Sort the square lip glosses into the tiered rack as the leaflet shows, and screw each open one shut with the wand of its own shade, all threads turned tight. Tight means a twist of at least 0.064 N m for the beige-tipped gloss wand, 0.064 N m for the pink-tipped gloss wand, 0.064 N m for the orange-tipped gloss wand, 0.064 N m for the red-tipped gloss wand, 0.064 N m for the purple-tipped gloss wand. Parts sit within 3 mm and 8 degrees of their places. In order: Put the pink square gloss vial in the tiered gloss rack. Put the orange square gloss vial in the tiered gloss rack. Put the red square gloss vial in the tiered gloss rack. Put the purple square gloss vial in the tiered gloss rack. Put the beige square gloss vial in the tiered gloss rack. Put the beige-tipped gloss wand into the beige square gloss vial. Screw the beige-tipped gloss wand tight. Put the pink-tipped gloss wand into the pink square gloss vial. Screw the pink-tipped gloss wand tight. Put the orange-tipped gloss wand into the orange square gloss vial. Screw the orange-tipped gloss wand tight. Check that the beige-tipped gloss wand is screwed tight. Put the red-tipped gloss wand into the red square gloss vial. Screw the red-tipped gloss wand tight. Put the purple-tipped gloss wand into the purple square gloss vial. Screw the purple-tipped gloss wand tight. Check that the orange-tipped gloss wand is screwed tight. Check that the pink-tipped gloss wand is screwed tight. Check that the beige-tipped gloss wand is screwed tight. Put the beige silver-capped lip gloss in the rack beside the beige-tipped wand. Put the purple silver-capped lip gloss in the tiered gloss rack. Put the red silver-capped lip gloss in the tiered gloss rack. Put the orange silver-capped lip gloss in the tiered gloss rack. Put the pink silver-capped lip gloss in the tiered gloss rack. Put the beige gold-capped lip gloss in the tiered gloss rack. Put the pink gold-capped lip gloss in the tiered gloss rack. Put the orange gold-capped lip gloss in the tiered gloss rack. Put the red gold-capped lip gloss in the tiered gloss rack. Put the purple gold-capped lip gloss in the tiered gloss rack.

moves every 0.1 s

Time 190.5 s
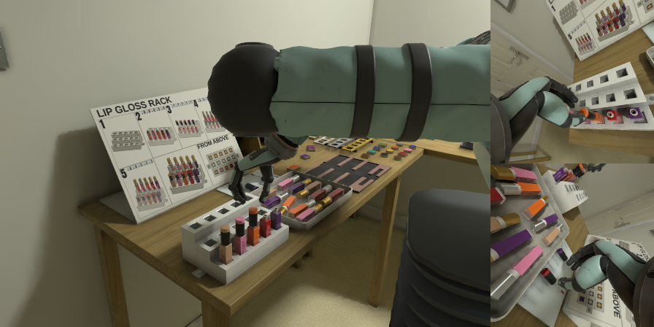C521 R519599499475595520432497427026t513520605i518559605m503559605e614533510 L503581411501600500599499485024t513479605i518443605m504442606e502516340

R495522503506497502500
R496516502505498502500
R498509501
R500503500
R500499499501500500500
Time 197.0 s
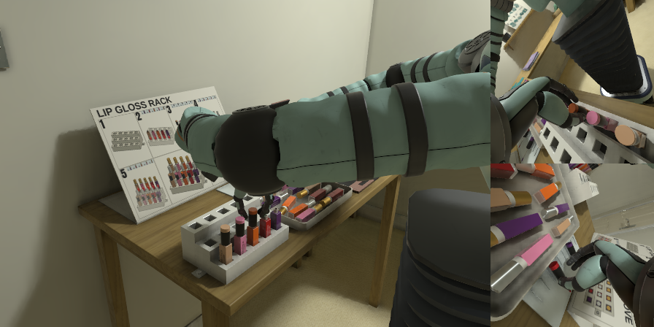C521 R517606500472593525434500425025t513521605i518559605m503559605e611538509 L504590409500600498408500462023t513478605i518443605m504443605e504531336

L501498499500451500500e498493460
L501499499501451501500
L501499499501451501500
L501498500500452500500
L501498500501454500500
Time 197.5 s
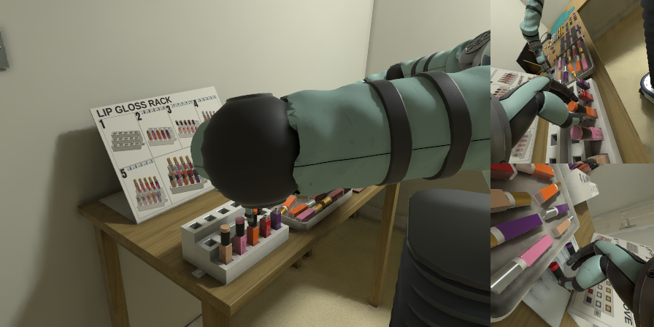C521 R517606500472593525434500425025t513521605i518559605m503559605e611539509 L504590410500600497476497403023t513478605i518442605m504443605e503522319

L502498500501457500500e501496494
L503498500501458500500
L501499500500455501500
L499498501500452501500
L499498501500451502500
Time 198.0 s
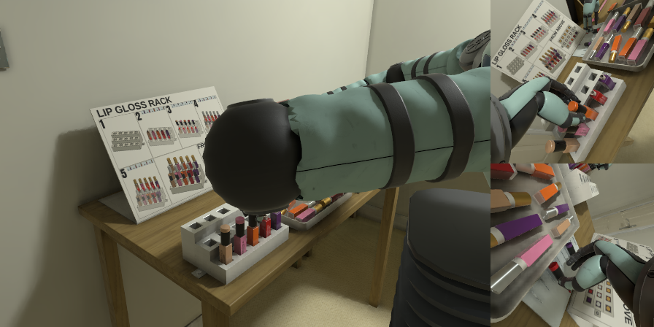C521 R517606500472593525434500425025t513521605i518559605m503559605e611538508 L504590410503600499558497419023t513479605i518442605m504443605e503526320

L500498501500451502500
L500499500500451502500
L500498500499456502500
L500498500499474502500
hold
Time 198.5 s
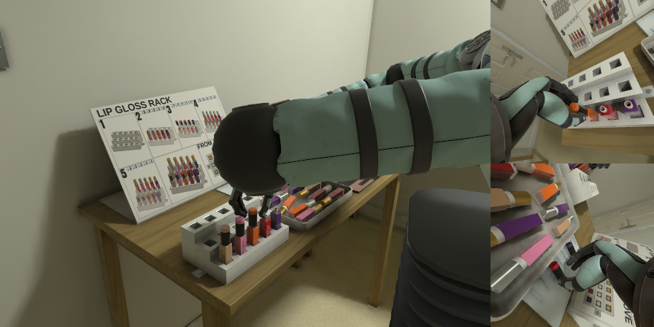C521 R517606500472593525434500425025t513521605i518559605m503559605e611538508 L503590411501600500599499484023t513479605i518442605m504443605e504530337

hold
hold
hold
L501498499t500496500i500503500m500503500
Lt500495500i500504500m500504500
